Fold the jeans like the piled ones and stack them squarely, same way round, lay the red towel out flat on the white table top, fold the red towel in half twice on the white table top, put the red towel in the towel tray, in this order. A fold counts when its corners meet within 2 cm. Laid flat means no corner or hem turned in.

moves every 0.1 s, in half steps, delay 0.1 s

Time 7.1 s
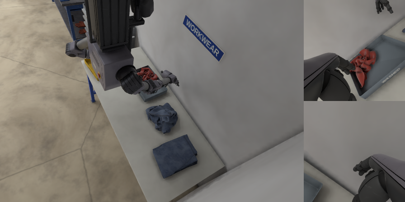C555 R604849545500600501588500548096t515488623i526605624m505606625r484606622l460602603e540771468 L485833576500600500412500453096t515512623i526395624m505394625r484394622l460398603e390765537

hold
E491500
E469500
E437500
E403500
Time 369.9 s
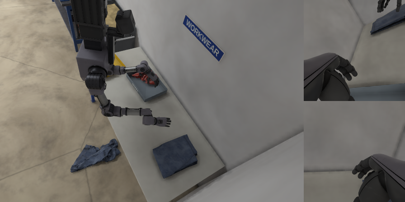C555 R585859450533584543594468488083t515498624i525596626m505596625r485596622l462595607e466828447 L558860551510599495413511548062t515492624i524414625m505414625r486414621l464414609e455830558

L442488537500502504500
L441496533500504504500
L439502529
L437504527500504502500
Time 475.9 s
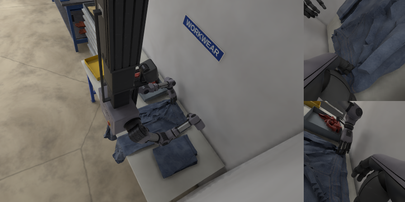C555 R645868458499599514499486599063t515508625i524585625m505586625r486585622l464586609e578850401 L613900539509598515452491587095t515509624i526399626m505398625r484398622l461402605e537830511

R489494491500506500500t500495500i501506500m500506500r499506500l499505499 L497468501495494497500t500494501i500502500m500506501r500504500l501503502
R480488482500510500500t500491500i501509500m500509500r499509500l499507498 L493438501488488493500t500495500i500503499r500504500
R474488476500512500500t500492500i501508500m500508500r499508500l499506498 L480430498486484492500t500496500i500503499r500504500
R477488476500512500500 L471438498487480495500t500501500i500499500m500500499r500504500l500501500
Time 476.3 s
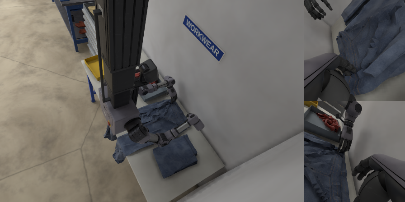C555 R643866456500599514503486599073t515503625i525591625m505591625r485591622l463591608e575852399 L612894539510599512448495585086t515504625i525401626m505403626r485401622l462405607e533835510

R479490477500510500500l500501500 L459446496489476496500t500493501i500503501m500503500r501507500l501504502
R479492477502508501500l500501500 L450454495490472497500t500499500i500502500m500501500r500501500l500500501
R478494478502508501500 L444460494489472499500l500499500
R479494477502510501500 L443462496489472499500t500503499m500499500
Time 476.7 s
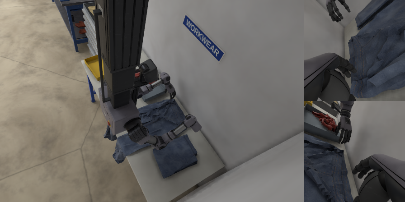C555 R639864451501599515510485598083t515498625i525596625m505596625r485596622l462594607e571856394 L605882538513599506435504576079t515499625i525404626m505405625r485407622l462407608e522848509

R479494477500510500500 L443460496489472499500
R479494477500510500500 L444460494490470497500
R479494477502510501500 L446460495490470497500l500499500
R479494477502510501500 L445462497491472500500
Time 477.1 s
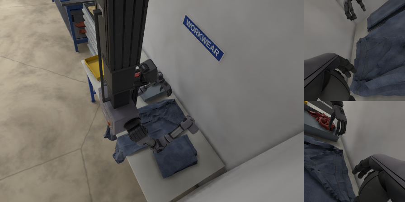C555 R634863446503599515517485597083t515498625i525596625m505596625r485596622l462595607e567860389 L593874537514599502420510560083t515502624i525404625m505404625r485404622l462406607e509857508

R480492478503508499500 L447460496489472499500
R480492478501508498500 L446458495489472499500
R479494477500508500500 L446460495491472500500
R480492482502508501500 L450464495492474498500
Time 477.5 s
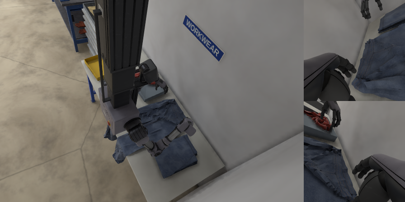C555 R630861441504599516524483596083t515498625i525596625m505596625r485596622l462595607e563862382 L581865536515599498410514541083t515502624i525404625m505404625r485404622l462407607e497862510

R488496489502506501500 L468478496494484499500
hold
hold
R502498501
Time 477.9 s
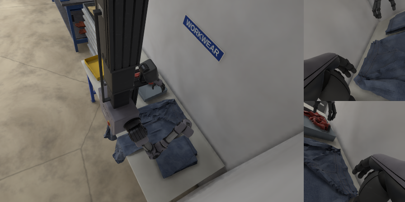C555 R627860439504598517528482594083t515498625i525596625m505596625r485596622l462595607e561863378 L574860535516599496406516529083t515502624i525404625m505404625r485404622l462407607e489863512

hold
hold
L499500502
hold
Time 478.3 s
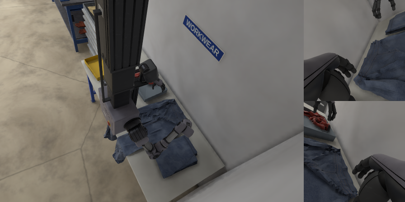C555 R627860439504598517528482594083t515498625i525596625m505596625r485596622l462595607e561863378 L574860535516599496406516529083t515502624i525404625m505404625r485404622l462407607e489863512

L497500501
hold
hold
hold
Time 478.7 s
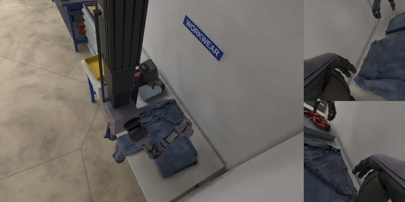C555 R627860439504598517528482594083t515498625i525596625m505596625r485596622l462595607e561863378 L574860535516599496406516529083t515502624i525404625m505404625r485404622l462407607e488863513

B498500500
B493500500
B485500500
B477500500
B469500500
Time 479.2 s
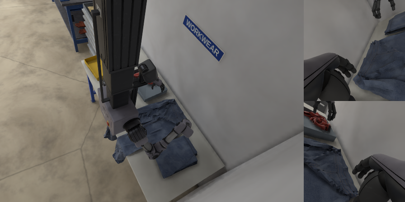C555 R625860438504598517528482594083t515498625i525596625m505596625r485596622l462595607e559863377 L572860534516599496406516529083t515502624i525404625m505404625r485404622l462407607e486863511

B461500500
B454500500
B448500500
L498502499 B443500500
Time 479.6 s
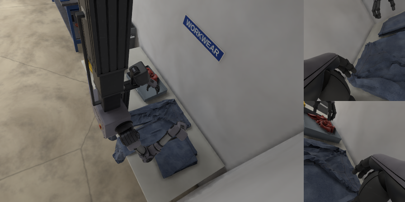C555 R611860430504598517528482594083t515498625i525596625m505596625r485596622l462595607e545863369 L558860527516599496406516529083t515502624i525404625m505404625r485404622l462407607e472863504

B439500500
B433501500
B430501500
B427500500
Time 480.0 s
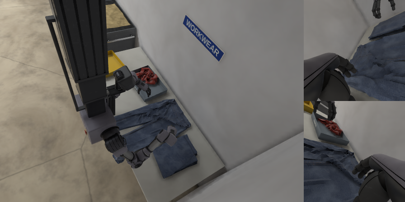C555 R589860418504598517528482594083t515498625i525596625m505596625r485596622l462595607e523863357 L536860515516599496406516529083t515502624i525404625m505404625r485404622l462407607e450863492

B428500500
R503498502 B426500500
B426500500
B426500500
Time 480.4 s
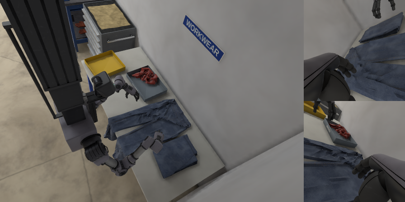C555 R562860404504598517528482594083t515498625i525596625m505596625r485596622l462595607e496863343 L509860500516599496406516529083t515502624i525404625m505404625r485404622l462407607e423863477

B430500500
B431500500
B436501500
B439501500
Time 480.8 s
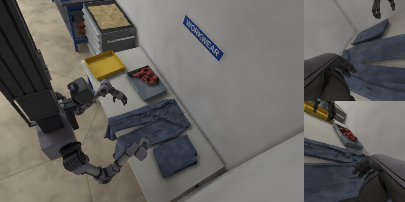C555 R535860390504598517528482594083t515498625i525596625m505596625r485596622l462595607e470863329 L482860486516599496406516529083t515502624i525404625m505404625r485404622l462407607e397863463

B446500500
B451500500
B458500500
B465500500
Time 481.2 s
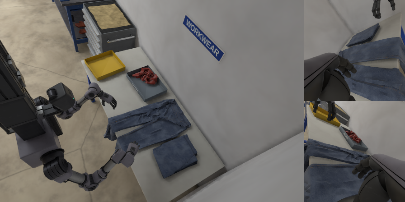C555 R514860378504598517528482594083t515498625i525596625m505596625r485596622l462595607e449863318 L462860474516599496406516529083t515502624i525404625m505404625r485404622l462407607e376863452

B472500500
B480500499
B489500500
hold
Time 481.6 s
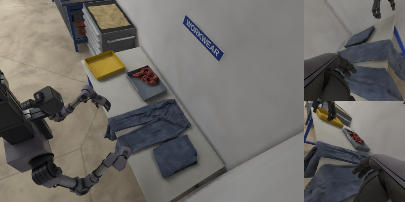C555 R503860372504598517528482594083t515498625i525596625m505596625r485596622l462595607e438863312 L450861468516599496406516529083t515502624i525404625m505404625r485404622l462407607e365863446

hold
hold
hold
hold
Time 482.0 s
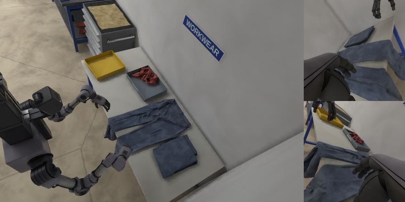C555 R503860372504598517528482594083t515498625i525596625m505596625r485596622l462595607e437863311 L450860468516599496406516529083t515502624i525404625m505404625r485404622l462407607e364863446

hold
R481524485500508500500 L477524492500492500500
R461550467503516499500 L451550484499484497500
R446568454503518499500 L433568476499482497500
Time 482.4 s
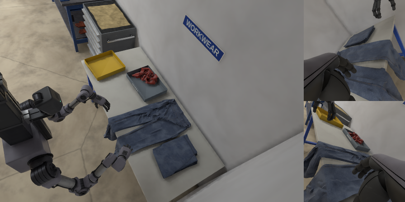C555 R503861372505598517529482594083t515498625i525596625m505596625r485596622l462595607e435864310 L449861468516599496405517527083t515502624i525404625m505404625r485404622l462407607e362864445

R447566455503518499500 L435566477499482497500
R458560461503518499500 L445560483501482498500
R458560461501518498500 L445560483501482498500
R454564459501518498500 L444562481499482497500
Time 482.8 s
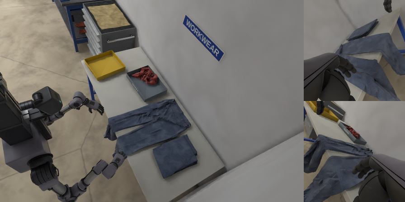C555 R492875363508598518542480589083t515498625i525596625m505596625r485596622l462595607e416869296 L436875464518598498403518514083t515502624i525404625m505404625r485404622l462407607e341869436

R457568462503518499500 L448566482499484497500
R469574474504514497500 L461574488500486496500
R481582485504510497500 L474582493500490496500
R489584491504508497500 L482586495502492497500
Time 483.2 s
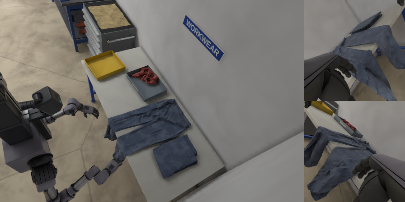C555 R484889355511598519552478583083t515498625i525596625m505596625r485596622l462595607e398868288 L426889461521598500402521503083t515502624i525404625m505404625r485404622l462407607e324869426

R489586491502508497500 L486586497502492497500
R488584489502508497500 L484586496500492496500
R486584488504508497500 L482586495501492494500
R486584488504508497500 L484586496501492494500
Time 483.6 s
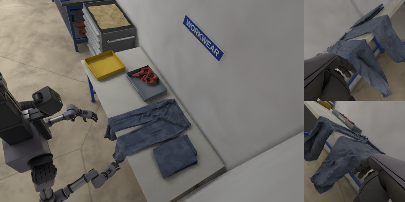C555 R481907353514597520556475579083t515498625i525596625m505596625r485596622l462595607e389868289 L422907460523597502403523497083t515502624i525404625m505404625r485404622l462407607e319868417

R486586488504508497500 L484586496500492496500
R488586489505508496500 L484584496500492496500
R489584491505506496500 L482582495502492497500
R487586490502508497500 L482586492502492497500
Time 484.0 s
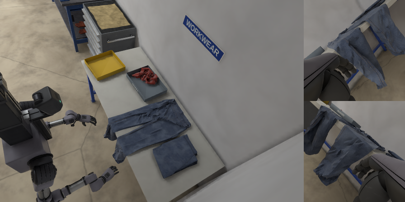C555 R479925351517596523560472575083t515498625i525596625m505596625r485596622l462595607e384868290 L419925459527596503404527491083t515502624i525404625m505404625r485404622l462407607e318868413

R488578489502508497500 L483578493500494496500
R490552492 L489550499500496496500
L496518500501498498500
hold
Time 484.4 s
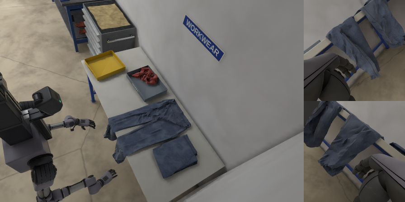C555 R476940349520595524563469571083t515498625i525596625m505596625r485596622l462595607e384868293 L416941458530595505406530487083t515502624i525404625m505404625r485404622l462407607e319868411

hold
hold
hold
R502500501 L502500501
L503500499
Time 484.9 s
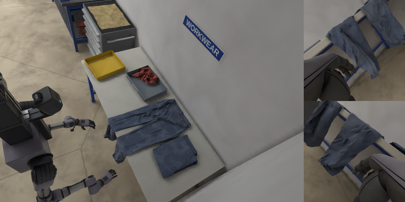C555 R476940349520595524563469572083t515498625i525596625m505596625r485596622l462595607e384868293 L416940458530595506406530487083t515502624i525404625m505404625r485404622l462407607e319868411

R501500503
hold
hold
hold
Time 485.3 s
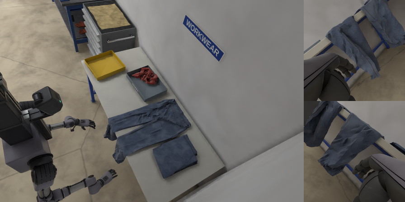C555 R476940349520595523563469572083t515498625i525596625m505596625r485596622l462595607e384868293 L416940458530595505406530487083t515502624i525404625m505404625r485404622l462407607e319868411

R494498494507504508500t500503500i500496500m500496500r500497500l501497501 L498470512500498504500t500498500i500501500r500502500l500501500
R485498490515508518500t500504500i500495500m500495500r500495500l501496502 L494442524501496507500t500492501i500504501m500502500
R479498488518510521500t500504500 L491430529501494510500t500498500i500502500m500501500r500501500
R477498487517508523500t500508500i500496500m500498500 L491432529501494510500t500496500i500502500m500501500r500501500
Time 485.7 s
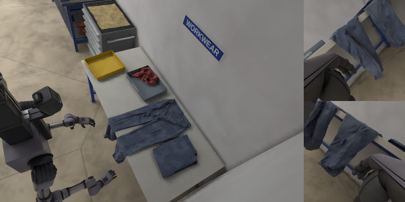C555 R474940348514595529568469567076t515501625i525592625m505592625r485592622l463592608e384868290 L415933461526596506405527486077t515498625i525406626m505405625r485406622l463410609e318868411

R479498488518508521500t500500499i500499500 L490430531502494508500t500502500m500501500
R482498488518510521500t500499500 L491432529502494508500t500502500
R477498487518510521500i500501500 L490430531503494511500
R477498487516508520500 L492432530501496510500
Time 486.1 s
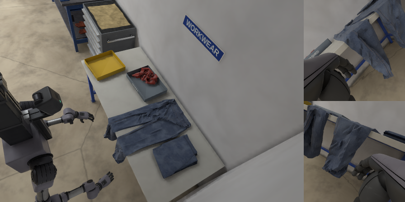C555 R469939346502591541576473558073t515503624i524590625m505591625r485591622l463589609e384866284 L413918467520598508404521481077t515499625i525407626m505406625r485406622l463411609e313866415

R480498487518508521500 L492430530501496510500
R479500488517508523500 L491430529501494510500
R479500488518510521500 L492430527502494508500
R477500487518510521500 L491430529502496508500
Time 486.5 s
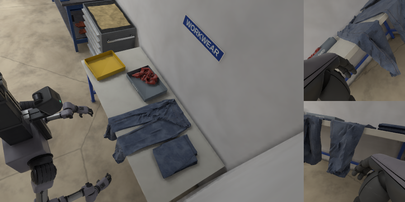C555 R464939344491585552584478550073t515502625i524590625m505591625r485591622l463589609e385863278 L411904474512599510404514478078t515500625i525407626m505406625r485406622l463411609e311864424

R477500487518508521500 L491432529501496510500
R479500488517508523500 L492430530501494510500
R481498489518508521500 L495430529501494510500
R479500488518510521500 L492430530501494510500
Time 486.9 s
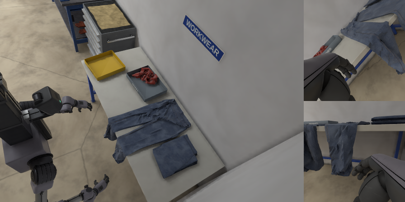C555 R460938342482575563590486542073t515502625i524590625m505591625r485591622l463589609e386861273 L409889480506599512404508474078t515500625i525407626m505406625r485406622l463411609e308859438

R476500489516510520500 L491430529501496510500
R475500488517508523500 L489430528503496511500
R476500489518508521500 L491432529501494510500
R481500489516508520500 L493436528501494507500
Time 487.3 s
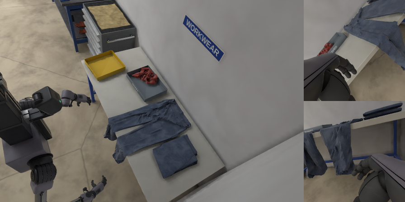C555 R454938340476563573594495535073t515502625i524590625m505591625r485591622l463589609e387858268 L406875486498599514404502471078t515500625i525407626m505406625r485406622l463411609e306849457

R486500492 L494458519502498505500
R493500501504502505500 L496486507
hold
R502500497
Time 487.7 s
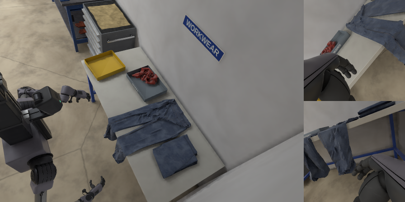C555 R452938339474557578595500531073t515502625i524590625m505591625r485591622l463589609e387857266 L405867489494599514405499469078t515500625i525407626m505406625r485406622l463411609e304833471

hold
hold
hold
L500500500
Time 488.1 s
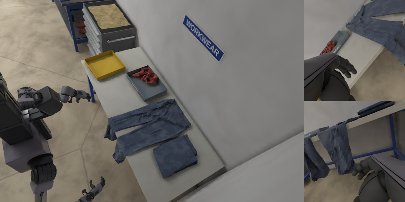C555 R452938339474557578595500531073t515502625i524590625m505591625r485591622l463589609e387857266 L405868489494599514405499470078t515500625i525407626m505406625r485406622l463411609e304833471

L499500502
hold
hold
hold
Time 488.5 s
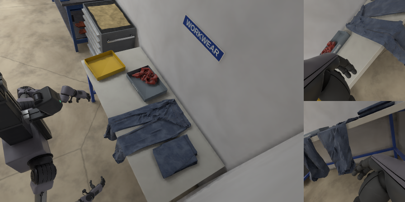C555 R452938339474557578595500531073t515502625i524590625m505591625r485591622l463589609e387857266 L405868489494599514405499470078t515500625i525407626m505406625r485406622l463411609e303832472

R500496500 L500496500e501500498
R500482500e500482500 L500482500e501486498
R500466500e500466500 L500466500e500466500
R500454500e499456497 L500454500e498446508
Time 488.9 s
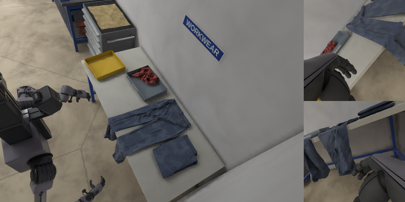C555 R452935339474557578595500531073t515502625i524590625m505591625r485591622l463589609e387856266 L405865489494599514405499470078t515500625i525407626m505406625r485406622l463411609e303830472

R500450500e497454496 L500450500e495434513
R500454500e499456497 L500454500e497442510
R500466500e503462504 L500466500e501476489
R500482500 L500482500e504500481
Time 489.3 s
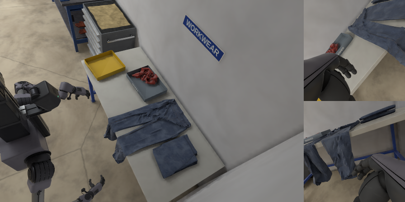C555 R452925339474557578595500532073t515502625i524590625m505591625r485591622l463589609e387846265 L405855489494599514405499470078t515500625i525407626m505406625r485406622l463411609e303818474

hold
hold
hold
hold
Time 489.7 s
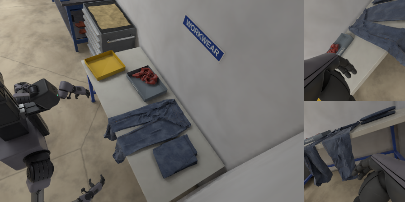C555 R452924339474557578595500531073t515502625i524590625m505591625r485591622l463589609e387843267 L405854489494599514405499470078t515500625i525407626m505406625r485406622l463411609e303819471

hold
B501502497
R500500500 B502507493
B503514486
B504520480
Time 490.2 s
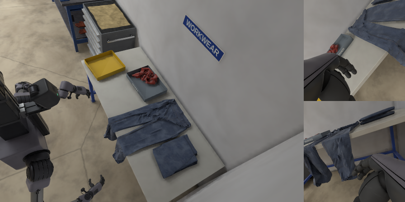C555 R452924339475557578595500530073t515502625i524590625m505591625r485591622l463589609e386843267 L407854490495599514404499471078t515500625i525407626m505406625r485406622l463411609e304818473

B506526474
B508531468
B509536463
B511541457
